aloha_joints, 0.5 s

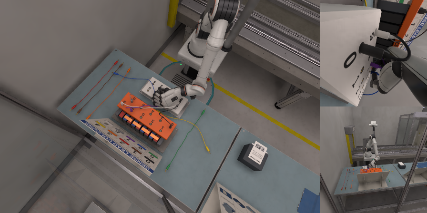R joints -23 26 132 106 -75 -79, 532 -77 60, -4 -90 -44, 100 -3 -4, 0, tips 19 52 155, 27 77 158, 9 64 89, -14 61 79, -31 59 72. Torso joints 525. Base. Camera 942 165 1113, -32 -14 -94, -54 84 5
[-0.394, 0.447, 2.305, 1.850, -1.308, -1.372, 0.00, 0.019, 0.052, 0.155, 0.027, 0.077, 0.158, 0.009, 0.064, 0.089, -0.014, 0.061, 0.079, -0.031, 0.059, 0.072, 0.525, 0.000, 0.000, 0.000]

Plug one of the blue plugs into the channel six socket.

[-0.396, 0.467, 2.305, 1.847, -1.312, -1.360, 0.00, 0.027, 0.071, 0.146, 0.030, 0.058, 0.147, 0.009, 0.064, 0.090, -0.014, 0.062, 0.079, -0.030, 0.059, 0.072, 0.524, 0.000, 0.000, 0.000]
